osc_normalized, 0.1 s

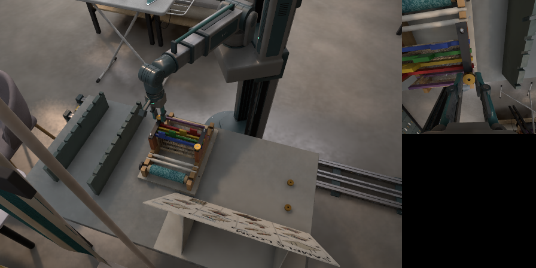R 496 395 180, 0 0 -100, 81 -59 0, 24. Base. Camera 491 1188 1109, -13 -58 -81, -97 22 -1

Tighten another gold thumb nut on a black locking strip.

[0.000, 0.000, 0.000, 0.000, 0.000, 0.000, 0.99, 0.000, 0.000, 0.000]
